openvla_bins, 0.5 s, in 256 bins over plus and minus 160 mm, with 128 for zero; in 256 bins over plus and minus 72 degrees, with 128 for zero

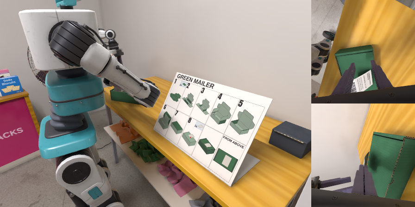R -172 -147 1142, 22 -9 97, -10 99 11, 0. L -250 -210 1235, 16 92 36, 39 -39 83, 46. Base. Camera 1264, -3 -91 -42

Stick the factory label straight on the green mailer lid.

126 156 133 128 128 128 0 186 175 110 133 122 139 92 128 128 128
